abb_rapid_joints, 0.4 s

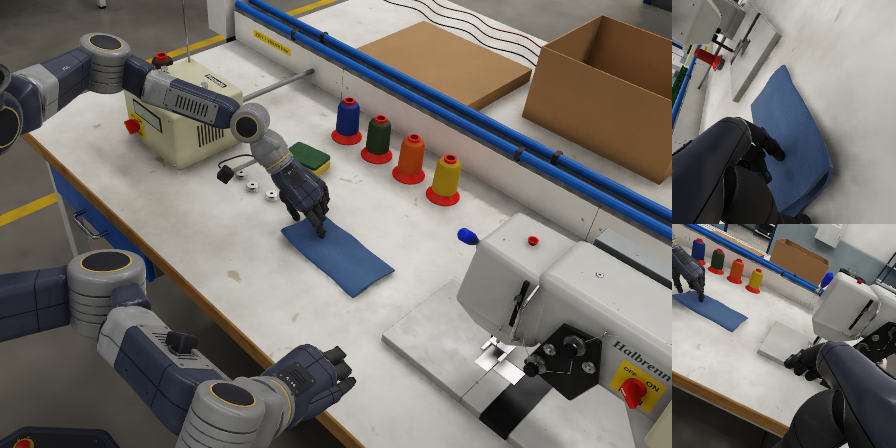R joints -21 82 71 72 -22 -114 -71, 589 -161 1041, -4 32 -95, 69 69 21, 96, tips 15 -12 123, 21 106 124, 4 106 125, -13 107 122, -28 104 102. L joints 65 80 -101 74 102 -36 -52, 592 352 867, 24 15 -96, -69 72 -6, 40, tips 15 -8 125, 15 -84 125, 6 -43 74, -10 -40 66, -21 -39 60. Torso joints 558. Camera 607 -636 1745, 3 75 -66, 100 1 6
T_ROB_R: MoveAbsJ [-20.6,81.6,71.3,72.4,-22.3,-113.9,-70.9], vmax, fine, tool0;
T_ROB_R: g_MoveTo 96.0;
T_ROB_R: Set_thumb [14.9,-12.0,123.1];
T_ROB_R: Set_index [21.1,105.6,124.2];
T_ROB_R: Set_middle [4.0,106.3,125.3];
T_ROB_R: Set_ring [-12.5,106.7,121.6];
T_ROB_R: Set_little [-28.1,104.4,102.2];
T_ROB_L: MoveAbsJ [64.8,80.1,-101.0,73.9,102.5,-36.3,-51.7], vmax, fine, tool0;
T_ROB_L: g_MoveTo 40.5;
T_ROB_L: Set_thumb [15.0,-8.4,124.5];
T_ROB_L: Set_index [15.0,-84.3,125.3];
T_ROB_L: Set_middle [6.2,-43.4,74.1];
T_ROB_L: Set_ring [-9.9,-40.1,66.2];
T_ROB_L: Set_little [-21.4,-39.0,59.8];
Set_torso [558.3];

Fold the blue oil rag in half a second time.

T_ROB_R: MoveAbsJ [-20.6,81.2,71.5,72.3,-22.2,-113.5,-71.1], vmax, fine, tool0;
T_ROB_L: MoveAbsJ [63.4,80.0,-101.9,72.7,102.7,-35.6,-51.5], vmax, fine, tool0;
T_ROB_L: g_MoveTo 31.3;
T_ROB_L: Set_thumb [14.6,-13.6,124.5];
T_ROB_L: Set_index [14.7,-76.3,125.2];
T_ROB_L: Set_middle [5.7,-44.1,74.2];
T_ROB_L: Set_ring [-9.9,-40.1,66.7];
T_ROB_L: Set_little [-21.1,-39.1,60.3];
Set_torso [561.5];
